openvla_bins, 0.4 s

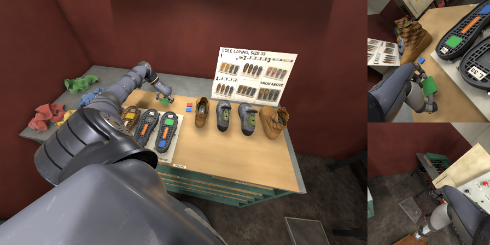R 561 251 161, 0 60 80, 94 -28 20, 96, tips 15 -12 123, 21 106 124, 4 106 125, -13 107 122, -28 104 102. L -114 -125 840, 0 59 81, -94 -28 20, 26, tips 17 -19 107, 16 -76 108, 6 -44 66, -10 -40 59, -21 -40 54. Base. Head 45 53. Camera 643, 0 -60 -80

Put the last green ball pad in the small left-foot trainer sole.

128 128 128 128 128 128 255 128 128 128 128 128 128 128 128 128 128 128 128 128 128 128 116 140 108 144 127 122 29 128 128 128 128 128 128 128 127 128 127 127 127 128 127 127 128 128 128 128 128
